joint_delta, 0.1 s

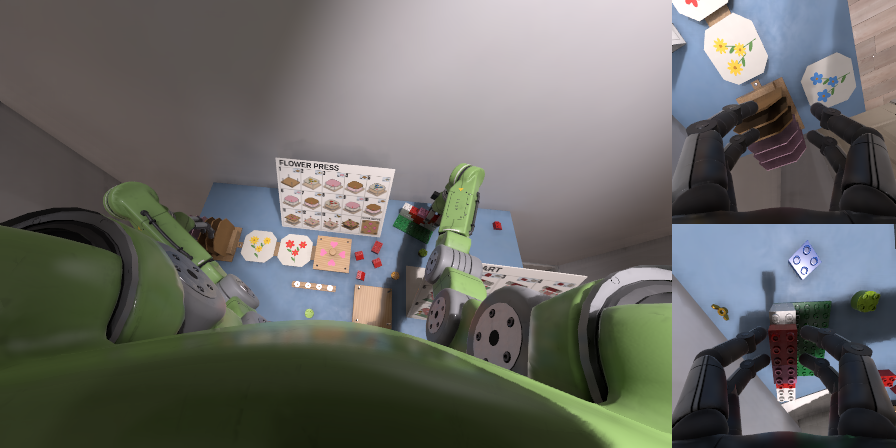R joints 17 11 27 52 145 110 -26, 531 -337 866, 0 0 -100, -89 45 0, 36, tips 18 -26 146, 18 26 146, -18 26 146, -18 -25 146. L joints 53 -28 64 75 58 -146 -21, 291 473 992, -1 0 -100, -89 45 0, 58, tips 19 37 146, 18 -37 147, -18 -37 147, -18 37 146. Torso joints 842. Base. Camera 94 6 1666, 41 4 -91, 11 -99 0

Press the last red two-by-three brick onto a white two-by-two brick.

R488451559550452590529521t500489500i500511500m500511500r500487500 L500501499500500501499499i500500500m500500500r500500500 B500500500
